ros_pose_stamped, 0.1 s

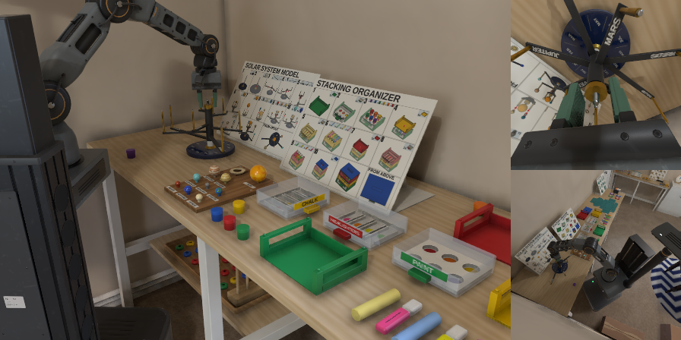R 452 -359 933, 0 0 -100, -13 99 0, 36. Base. Camera -1048 -607 1285, 93 6 -37, 5 -100 -2
pose: {position: {x: 0.4519, y: -0.3590, z: 0.9331}, orientation: {x: 0.065, y: -0.998, z: -0.002, w: 0.000}}
gripper: {position: 0.0359}
base: {forward: 0.0000, left: 0.0000, turn_left: 0.000}

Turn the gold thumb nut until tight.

pose: {position: {x: 0.4519, y: -0.3593, z: 0.9331}, orientation: {x: 0.124, y: -0.992, z: -0.002, w: 0.000}}
gripper: {position: 0.0439}
